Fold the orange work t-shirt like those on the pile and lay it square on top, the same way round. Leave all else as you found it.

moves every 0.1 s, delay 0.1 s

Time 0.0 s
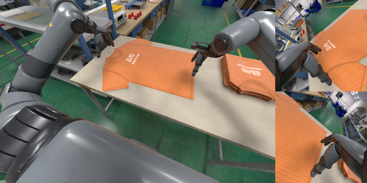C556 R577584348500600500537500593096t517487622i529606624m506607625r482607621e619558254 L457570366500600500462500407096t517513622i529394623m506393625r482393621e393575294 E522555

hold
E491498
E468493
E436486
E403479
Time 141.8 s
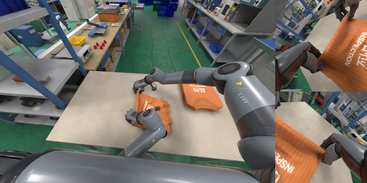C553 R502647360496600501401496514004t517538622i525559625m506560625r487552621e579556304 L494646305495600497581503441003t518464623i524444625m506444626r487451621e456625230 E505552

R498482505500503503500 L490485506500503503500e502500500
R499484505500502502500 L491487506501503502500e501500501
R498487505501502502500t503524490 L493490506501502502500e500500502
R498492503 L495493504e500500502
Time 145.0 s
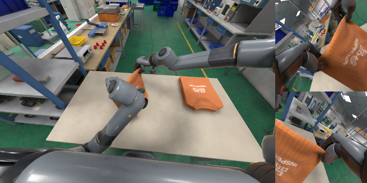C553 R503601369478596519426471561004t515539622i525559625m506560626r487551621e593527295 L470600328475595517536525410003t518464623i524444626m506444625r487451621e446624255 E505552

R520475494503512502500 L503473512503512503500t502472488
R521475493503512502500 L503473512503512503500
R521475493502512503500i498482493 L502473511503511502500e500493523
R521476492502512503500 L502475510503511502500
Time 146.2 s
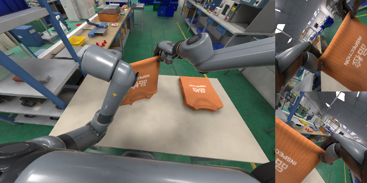C553 R529573360484592536464460584004t514539622i525558625m506560626r487550621e604502266 L475572340481591536489534407003t519463623i524444626m506444625r487451621e450616278 E505552

R518487490501507500500e510499479 L512488502501507500500i498522491
R517488490501507499500e512504480 L513489501501506500500
R516489491500507499500e513507482 L513490501500506500500
R515491491500506499500e512508483 L513492500500506500500i498522490m500513494
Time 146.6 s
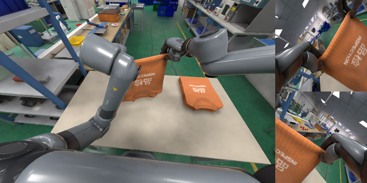C553 R536567356487591538473460587004t514539622i524558625m506560626r487550621e608501257 L481566341484591538480535409003t519463623i524444626m506445625r487451621e454612283 E505552

R514492491500505500500e511508484 L513493500500505500500
R513493491500505500500e511510486 L513493500500505500500
R512492492500505500500e511512488 L512492500500505500500
R512493492500505499500e510512488 L511494499500504500500t502471487
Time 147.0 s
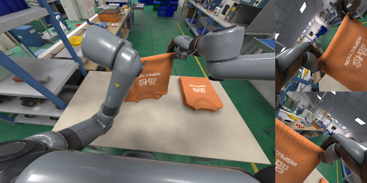C553 R542564352490591539480460589004t514539622i524558625m506560626r487550621e614505250 L487563341488591539472535411003t519464623i524444626m506445626r487451621e458610286 E505552

R510495493500504499500e508511490 L509496499500503500500
R506497496e505506494 L505498499500502500500
hold
R500500500
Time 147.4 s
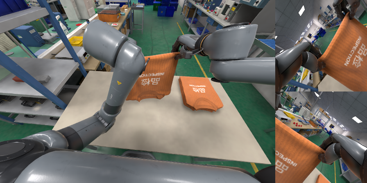C553 R545562350492592539483460590004t514539622i524558625m506560626r487550621e617510246 L491561341489591540468535412003t519464623i524444626m506445626r487452621e460608288 E505552

hold
hold
hold
hold
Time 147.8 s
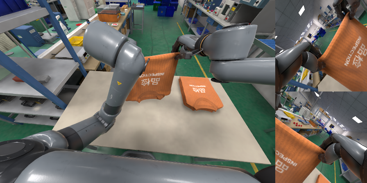C553 R545562349493592539483460590004t514539622i524558625m506560626r487550621e617510246 L491561341489591540468535412003t519464623i524444626m506445626r487452621e460608287 E505552

hold
hold
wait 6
B500500496
B500500490
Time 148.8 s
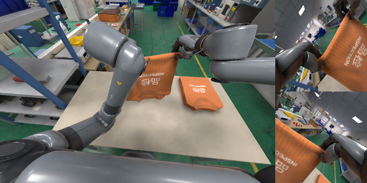C553 R545562350492592539483460590004t514539622i524558625m506560626r487550621e617510246 L491562341489591540468535412003t519464623i524444626m506445626r487452621e460608287 E505552

B500500482
B500500475
R502499499 B500500469
B500500462
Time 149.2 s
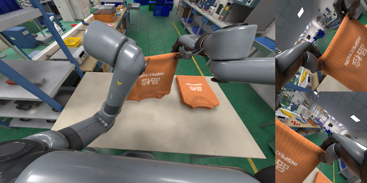C553 R545562349493592539483460590004t513539622i524558625m506560626r487550621e617510246 L491562341489591540468535412003t519464623i524444626m506445626r487452621e461608287 E505552

B500500457
R501500499 Lm500512494 B500500451
L501499500 B500500446
B500500441
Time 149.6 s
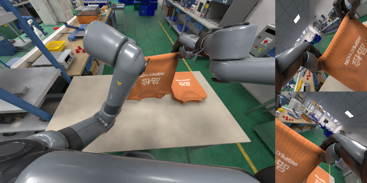C553 R546562349492592539483460590004t513539622i524558625m506560626r487550621e617510246 L491562341489591540468535412003t519464623i524444626m506445626r487452621e461608287 E505552

B500500436
B500500432
B500500429
R501499499500501500500 B500500425
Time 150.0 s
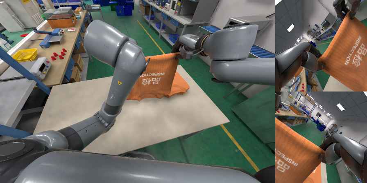C553 R546562349492592539483460590004t513539622i524558625m506560626r487550621e617510245 L491561341489591540468535412003t519464623i524444626m506445626r487452621e461608287 E505552

B500500422
L500500499 B500500419
B500500417
B500500415
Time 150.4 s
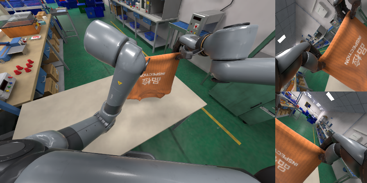C553 R546562349493592539484460590004t513539622i524558625m506560626r487550621e617510245 L491561341489591540468535412003t519464623i524444626m506445626r487452621e461608287 E505552

B500500414
B500500414
B500500414
B500500416
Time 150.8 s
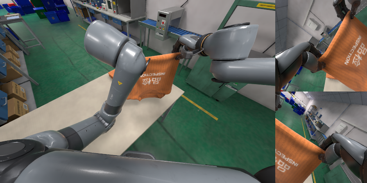C553 R546562349493592539484460590003t513539622i524558625m506560626r487550621e617510245 L491562341489591540468535412003t519464623i524444626m506445626r487452621e461608287 E505552

B500500417
B500500420
B500500421
B500500425
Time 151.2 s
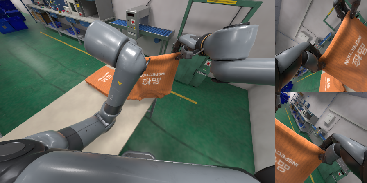C553 R546562349493592539484460590003t512539622i524557624m506560626r487551621e617510245 L491562341489591540468535412003t519464623i524444626m506445626r487452621e460608287 E505552

B500500429
B500500432
B500500437
R499500500 B500500441
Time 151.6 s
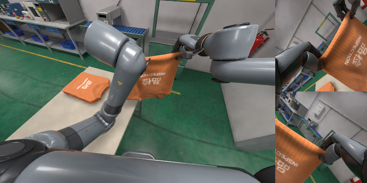C553 R546562349493592539484460590003t512539622i524557624m506560626r487551621e617510245 L491562341489591540468535412003t519464623i524444626m506445626r487452621e460608287 E505552

B500500447
B500500452
L498500499 B500500458
Rt508525489 B500500464
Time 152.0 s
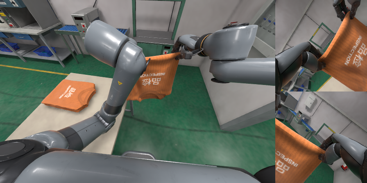C553 R546562349493592539484460590003t512539622i524557624m506560626r487551621e617510246 L491562341489591540468535412003t519464623i524444626m506445626r487452621e460608287 E505552

R499499500 B500500472
L498499500 B500500478
B500500484
R499500500 L498500500 B500500490
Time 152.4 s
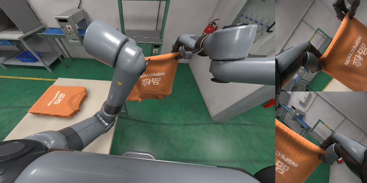C553 R546562349493592539484460590003t512539622i524557624m506560626r487551621e617510246 L491561341489591540468535412003t519464623i524444626m506445626r487452621e460608287 E505552

B501500497
B507500500
B518500501
B529500501
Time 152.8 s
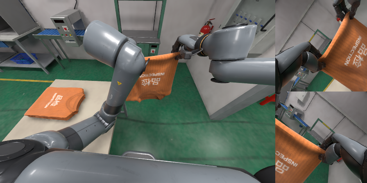C552 R545562350493592540484460590003t512539622i524557624m506560626r487551621e617510247 L491561341489591540468535412003t519464623i524444626m506445626r487452621e460608288 E505552

B539500501
B548500501
B556500501
B561500501
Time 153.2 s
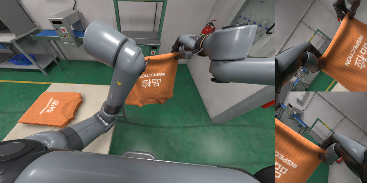C553 R545562349493592540484460590003t512539622i524557624m506560626r487551621e617510246 L491561341489591540468535412003t519464623i524444626m506445626r487452621e460608288 E505552

B564500501
B565500501
B565500500
B563500500
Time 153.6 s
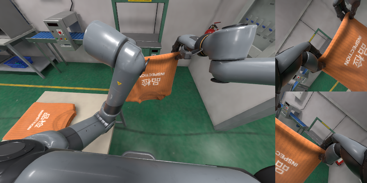C553 R545562349493592539484460590003t512539622i524557624m506560626r487551621e617510246 L491562341489591540468535412003t519464623i524444626m506445626r487452621e460608287 E505552

B559500500
B553500501
R500498498 B546500501
B536500500
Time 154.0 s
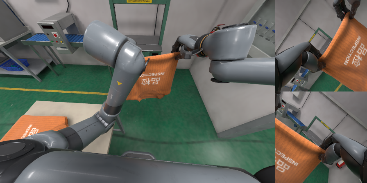C553 R545562349493592539484460590003t512539622i524557624m506560626r487551621e617510245 L491562341489591540468535412003t519464623i524444626m506445626r487452621e460608287 E505552

B526500500
B514500500
B505500501
B500500506
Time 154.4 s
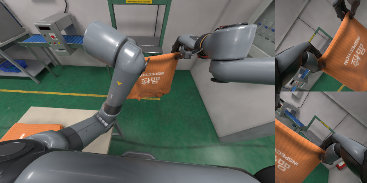C553 R545562349493592539484460590003t512539622i524557624m506560626r487551621e617509245 L491562341489591539468534412003t519464623i524444626m506445626r487452621e460608286 E505552

B499500514
B500500523
R499501503500499500500 L498501502 B500500531
B500500538
